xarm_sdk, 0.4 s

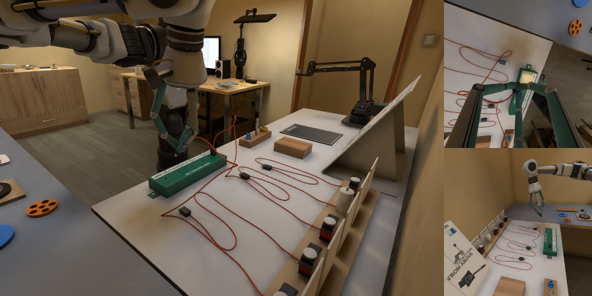R 449 -336 155, -26 8 -96, -93 26 27, 4, tips 0 -10 198, 0 0 196, -12 9 199. Camera 822 -641 358, -58 71 -40, 77 64 1
arm.set_servo_cartesian([449.0, -335.8, 155.1, 164.5, 0.3, -105.5])
arm.set_gripper_position(19)
arm.move_thumb(0.0, -10.1, 198.1)
arm.move_index(0.1, 0.3, 196.5)
arm.move_middle(-11.6, 9.1, 199.2)

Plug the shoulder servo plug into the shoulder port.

arm.set_servo_cartesian([410.9, -264.8, 159.4, 171.8, 12.5, -91.0])
arm.set_gripper_position(109)
arm.move_thumb(-0.5, 13.7, 188.4)
arm.move_index(-13.3, -6.7, 190.5)
arm.move_middle(15.4, -18.9, 182.2)
